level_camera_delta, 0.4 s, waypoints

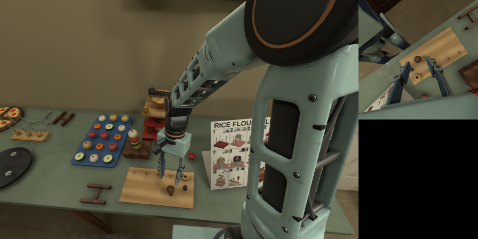R -34 566 265, -11 95 -30, -92 2 40, 52. Base. Head 4 46. Camera 706, 0 72 69, 100 0 0

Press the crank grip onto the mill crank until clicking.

R502534481498487503500 B500500500
